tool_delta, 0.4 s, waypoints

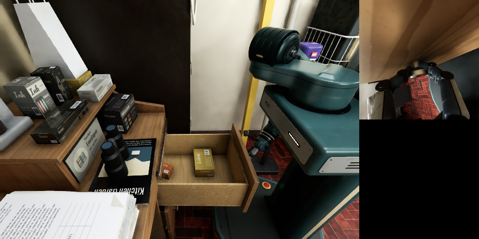R 269 603 482, -68 58 -45, 24 76 61, 14, tips 0 -17 121, 10 6 122, -10 17 122. Camera 709, -2 60 80, 100 3 0

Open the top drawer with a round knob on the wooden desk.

R496500496501499499486t500503499i500498499m500497499
